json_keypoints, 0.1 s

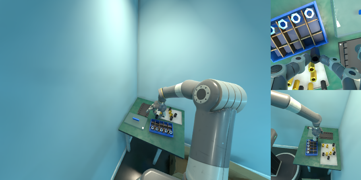R 593 157 922, 3 4 -100, 35 94 5, 18, tips 0 -23 175, 30 95 176, 0 18 178, -30 95 176. Base. Camera 22 184 1637, 75 25 -62, 32 -95 0
{"arm": {"points": [590.0, 151.5, 1042.0, 586.6, 138.7, 921.2, 599.8, 174.4, 923.0], "thumb": [0.0, -23.3, 175.5], "index": [30.3, 95.3, 176.3], "middle": [0.0, 18.1, 177.5], "ring": [-30.3, 94.6, 176.1]}, "base": [0.0, 0.0, 0.000]}

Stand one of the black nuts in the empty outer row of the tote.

{"arm": {"points": [574.5, 167.8, 1035.2, 573.3, 162.6, 914.8, 581.3, 184.4, 916.0], "thumb": [0.0, -9.7, 170.6], "index": [30.3, 94.5, 176.7], "middle": [0.0, -0.8, 169.7], "ring": [-30.3, 95.4, 176.1]}, "base": [0.2, 0.0, 0.000]}
